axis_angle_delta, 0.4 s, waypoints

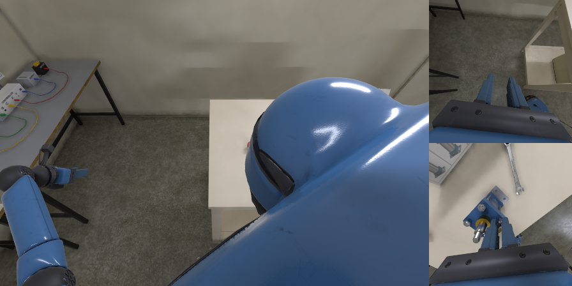R 2 -792 166, 0 0 -100, -99 -13 0, 12. L 722 9 207, 31 -48 -82, -84 -54 0, 30. Base. Head -48 52. Camera 81 -56 876, 41 -46 -79, -74 -67 0

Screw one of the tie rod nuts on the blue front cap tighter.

right position: -0.4 -0.3 0.1; rotation: 0.00 -0.01 1.00 39.7; gripper: 0.0
left position: 0.0 0.0 0.0
base: 0.0 0.0 0.0
head: 0.1 0.0
